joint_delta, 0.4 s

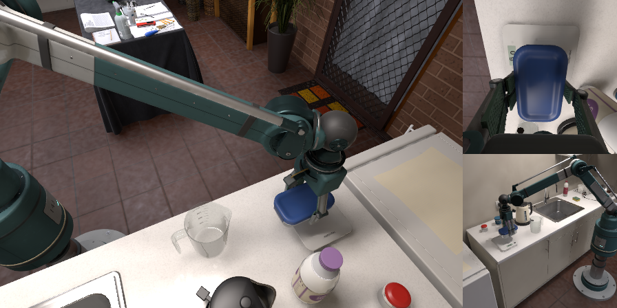R joints 30 46 113 0 91 -30, 919 -508 106, -2 0 -100, 0 -100 0, 95. Torso joints 171. Camera 566 -773 808, 27 58 -77, 91 -42 0

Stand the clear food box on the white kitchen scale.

R495544477501491505493
